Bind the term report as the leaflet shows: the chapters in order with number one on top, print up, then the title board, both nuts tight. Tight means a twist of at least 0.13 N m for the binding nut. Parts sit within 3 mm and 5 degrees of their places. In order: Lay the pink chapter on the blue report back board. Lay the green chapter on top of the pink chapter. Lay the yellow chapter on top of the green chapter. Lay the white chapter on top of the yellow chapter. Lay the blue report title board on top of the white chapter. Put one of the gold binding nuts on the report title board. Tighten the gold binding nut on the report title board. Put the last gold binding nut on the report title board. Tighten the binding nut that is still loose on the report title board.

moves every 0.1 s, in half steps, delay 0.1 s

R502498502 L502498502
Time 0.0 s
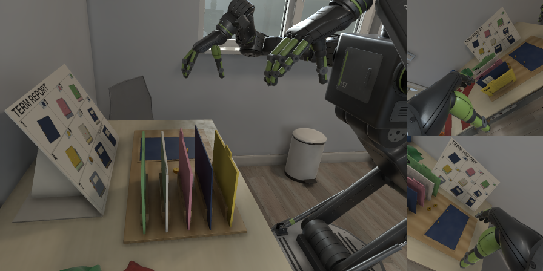C525 R502550478501600500401501484096t515488623i521606624m504606625r487607622l472604602e550532548 L547529391501600500599499516096t515512623i521394624m504394625r487393622l472396602e603532351

B504502504
B514508515
B527516530
B538522542
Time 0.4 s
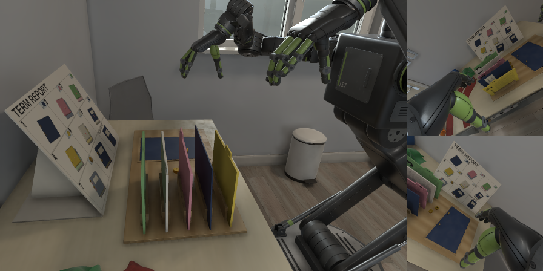C525 R500549473500600500402500481096t515488623i521606624m504606625r487607622l472604602e547532545 L547528387500600499598500519096t515512623i521394624m504394625r487393622l472396602e603532348

B545526549
B546527549
B543525546
B534520537
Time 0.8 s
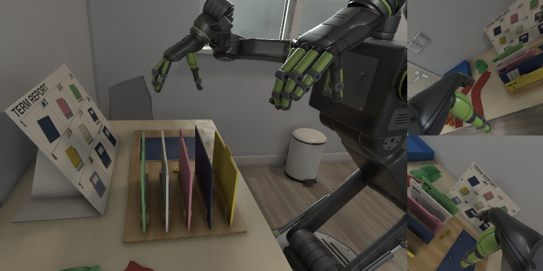C525 R483551435501600501406502467096t515488623i521606624m504606625r487607622l472604602e522532516 L542529357501600500594499533096t515512623i521394624m504394625r487393622l472396602e605532330

B522513526
B509506511
hold
hold
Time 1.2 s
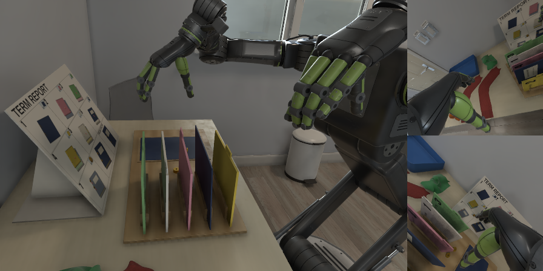C525 R480550419501600501408501461096t515488623i521606624m504606625r487607622l472604602e510531499 L544529345501600500592499539096t515512623i521394624m504394625r487393622l472396602e608532319

hold
hold
hold
hold
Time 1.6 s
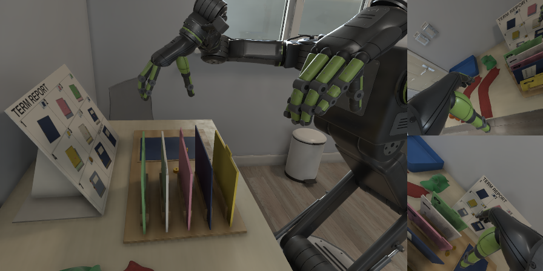C525 R480550420501600501408501461096t515488623i521606624m504606625r487607622l472604602e511531499 L544529346501600500592499539096t515512623i521394624m504394625r487393622l472396602e608532320

hold
hold
hold
hold
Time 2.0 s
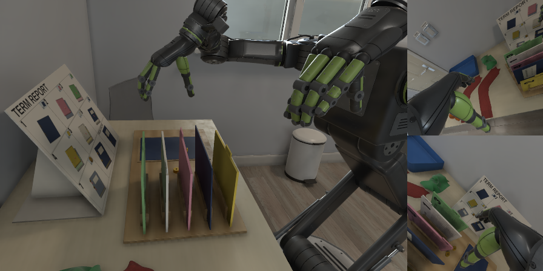C525 R480550420501600501408501461096t515488623i521606624m504606625r487607622l472604602e510531499 L544529346501600500592499539096t515512623i521394624m504394625r487393622l472396602e608532319

Rr500499500
Ri501500500m501500500r500480501l501492504
Ri502500500m502500500r501448487l503463506
Ri502500500r502438457l507439486
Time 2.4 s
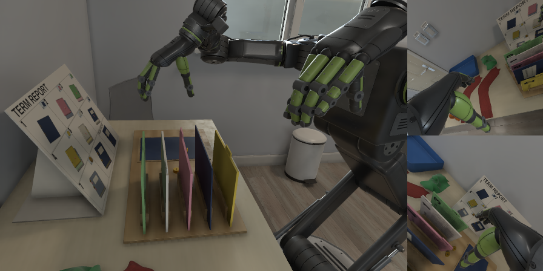C525 R480550420501600501408501461096t515488623i522605624m505606625r488593623l472599605e510531499 L544529345501600500592499539096t515512623i521394624m504394625r487393622l472396602e608532319

Rr502459447l506447460
Rl504474456
Rr501499488l500497474
Rr500500498l500500492
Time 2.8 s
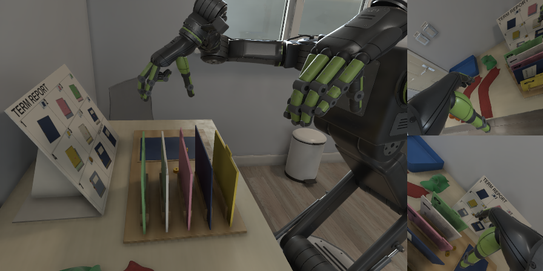C525 R480550420501600501408501461096t515488623i523606624m506606625r490540570l479538567e510531499 L544529346501600500592499539096t515512623i521394624m504394625r487393622l472396602e608532319

R502500500t500505501i500493501m500494500r500500497l501501495 L502498502
R507502491500504500500t500512501i500485501m500488500 L505498493
R515508479500508500500t500513501i501486501m500488500 L510498484e525492492
R524514461500514500500t500513500i501489500m500488500l500500499 L514498473e538488487
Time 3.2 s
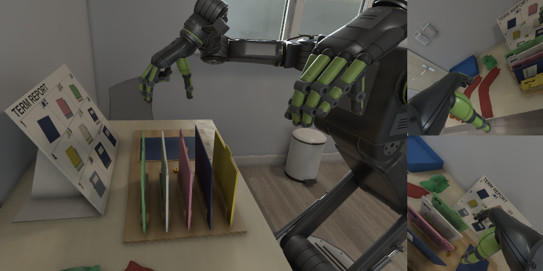C525 R481550418501600501407501463084t515496624i523594626m506597625r490540567l479539560e510532498 L544529344501600500592499539096t515512623i521394624m504394625r487393622l472396602e608532319

R533520446498518500500t500512500i500489500m500488500 L517496467e549486490
R536524439498520502500t500513500i500489500m500488500 L515498471e539490491
R536528439500520502500t500513500i500489500m500488500e509498434 L511498480e532494495
R532528448500516500500t500511500i500488500m501488500e508490442 L507498491
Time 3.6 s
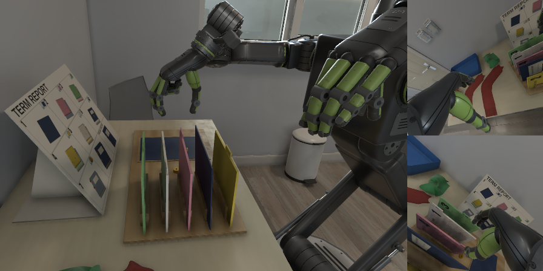C525 R487556406500600500403500476055t515512624i524580626m506582625r490540566l479539560e511532487 L547529338501600500592499539096t515512623i521394624m504394625r487393622l472396602e617530317

R524524460498510500500t500510500i500487500m501488500e509488460
R516522473t500509500i500494500m500488500e506490475
R513522482500502500500t500509500i500494500m500495500e505490481
R508518488t500503500m500495500e504496485
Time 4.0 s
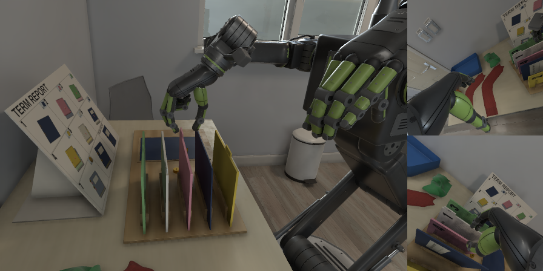C525 R492561397500600500402500483028t515524624i524568626m506567626r490540566l479539560e513530477 L548529337501600500592499539096t515512623i521394624m504394625r487393622l472396602e619529317

R507512493t500504500e502504489
R504506497t500504499i500497499m500496499r500500499e501504496
R502502502t500502500i500499500m500499500
hold
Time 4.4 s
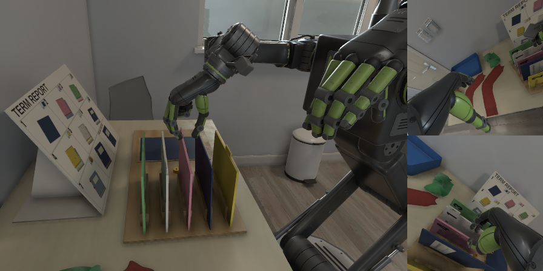C525 R493564395500600500401500483019t515530624i524564625m507564625r490540566l479539560e513530475 L548529337501600500592499539096t515512623i521394624m504394625r487393622l472396602e619529317

Ri500501500 L501496504
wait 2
R501498504 L501496504
R501496506 L501496506
hold
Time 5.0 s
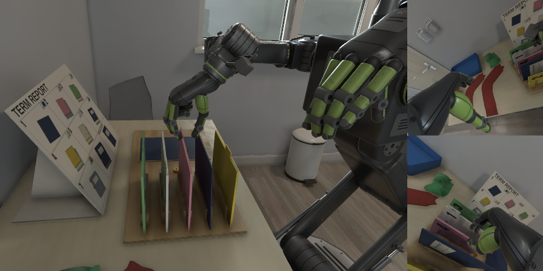C525 R493564396500600500401500483020t515529625i524564625m507564625r490540566l479539560e513530476 L548529337501600500592499539096t515512623i521394624m504394625r487393622l472396602e619529317

hold
hold
R500512502
R500528502
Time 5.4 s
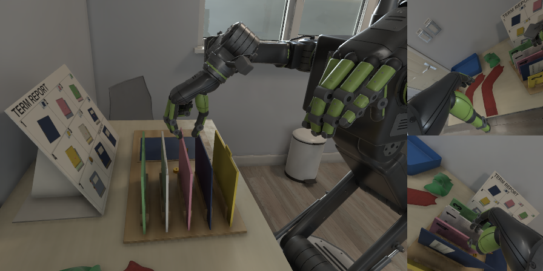C525 R493564396500600500401500483020t515529625i524564625m507564625r490540566l479539560e513530476 L548529337501600500592499539096t515512623i521394624m504394625r487393622l472396602e619529317

R500542502
R500548502
R501548504
R500538502t500506500i500495500m500495500
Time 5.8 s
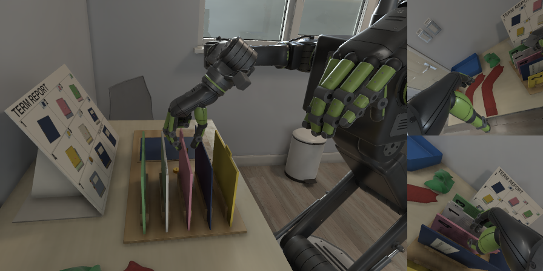C525 R493572396500600500401500483020t515529625i524564625m507564625r490540566l479539560e513534476 L548529337501600500592499539096t515512623i521394624m504394625r487393622l472396602e619529317

R502520502
Rt500506500i500495500m500494500
Rt500505500i500495500m500494500
Rt500505500i500495500m500494500
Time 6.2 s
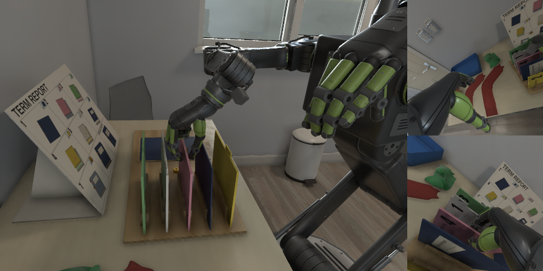C525 R493578396500600500401500483010t515535625i524560625m507559626r490540566l479539560e513537477 L548529337501600500592499539096t515512623i521394624m504394625r487393622l472396602e619529317

Rt500505500i500495500m500494500
R500494502t500501500i500494500m500499500
R501478504t500504498i499498499m499497498
R501458506t501511496i499497498m499494497r500501499l500500498
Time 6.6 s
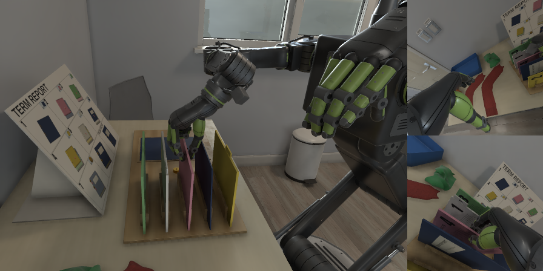C525 R493578396500600500401500483003t515537625i524554626m507554627r490540566l479539560e513537477 L548529337501600500592499539096t515512623i521394624m504394625r487393622l472396602e619529317

R499444508t502518493i498495497m499492496r500500497
R500442514t502519493i498493497l501500497 L503496504
R495456533t502517494m499492496r500500497
R491472556r500500497l501501498
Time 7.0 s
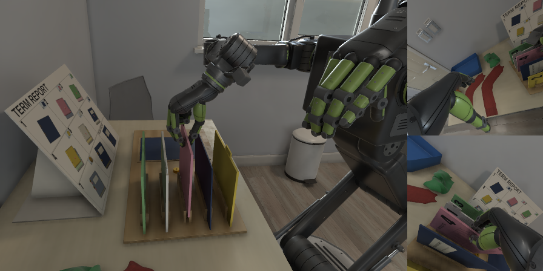C525 R493568397500600500401500483000t515539624i523554625m506554626r490540563l479539557e512531478 L548529337501600500592499539096t515512623i521394624m504394625r487393622l472396602e619529317

R485480590r500500497l501501498e487504581
R479482617t501516494r500500497l500500498e492508607
R477486638m500491495r500501497l500500498
R477488642
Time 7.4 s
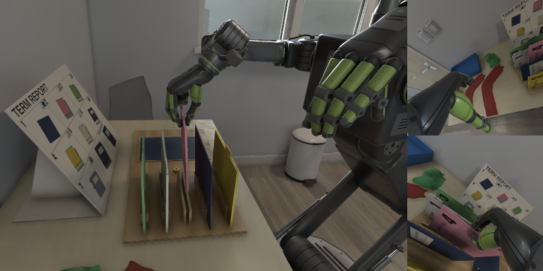C525 R489563415500600500401500483000t515539624i523555625m505554626r490540560l479540554e510531495 L548528337501600500592499539096t515512623i521394624m504394625r487393622l472396602e619529317

R478490632i499492497r500501498l500501498
R479494617500500498500
R482498600494506491500
R482500586486516480500m500492496r500501499l500501499
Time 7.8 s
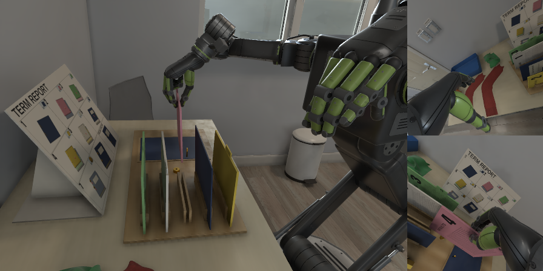C525 R484562443500600500401500483000t515539624i524554625m506554625r490541557l478541552e515532522 L548528337501600500592499539096t515512623i521394624m504394625r487393622l472396602e619529317

R481502580478528465500
R481506578470540454500
R482510576462548445500r499501499
R483514570457550440500
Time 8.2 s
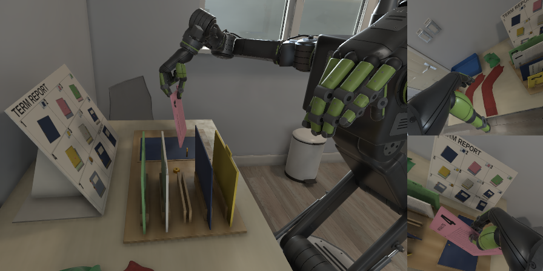C525 R481563460522596481403522501000t515539624i524554625m507554626r490542557l478542551e522534537 L548528337501600500592499539096t515512623i521394624m504394625r487393622l472396602e619529317

R486514561460548442500
R489516553462546445500
R491526544465542451500
R494536539468540453500
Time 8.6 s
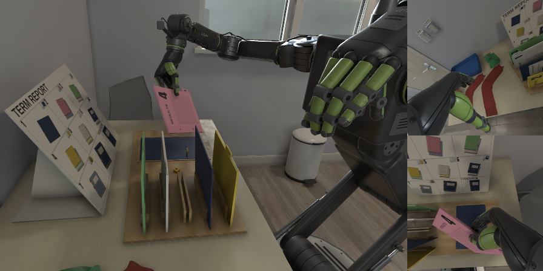C525 R479565472544569443426564520000t515539624i524554625m507554625r490542556l478542551e529537547 L548528338501600500592499539096t515512623i521394624m504394625r487393622l472396602e619529317

R496548537465540451500
R495560533465542451500
R495568531468540453500
R497568529468538457500
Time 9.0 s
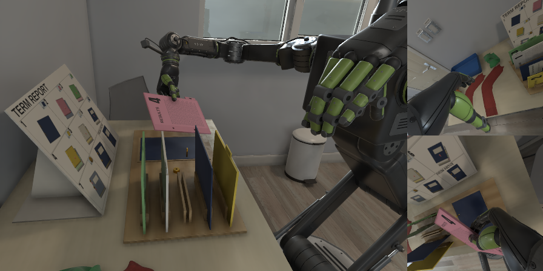C525 R477575479541535416461590518000t515539624i524554625m507554625r490542556l478542551e535542552 L548528338501600500592499539096t515512623i521394624m504394625r487393622l472396602e619529317

R500564522473534460500
R501558518476528466500
R502542510482520477500
R501526508489514486500
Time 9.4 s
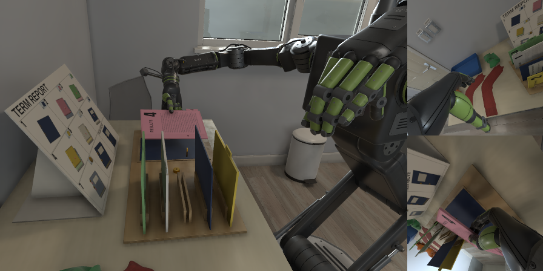C525 R476588484523505403493600504000t515539624i524554625m507554625r490542556l478542551e538547554 L547528338501600500592499539096t515512623i521394624m504394625r487393622l472396602e619529317

R501510504495508493500
hold
hold
hold
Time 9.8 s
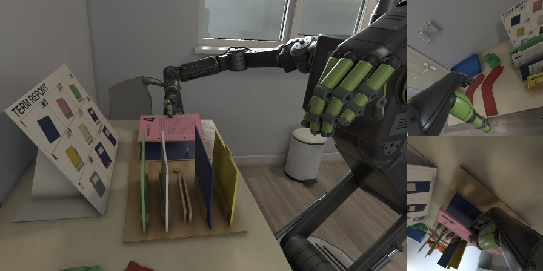C525 R475591485517499401500600499000t515539624i524554625m507554625r490542556l478542551e539549554 L547528338501600500592499539096t515512623i521394624m504394625r487393622l472396602e619529317

hold
R504498497
R505496495
hold
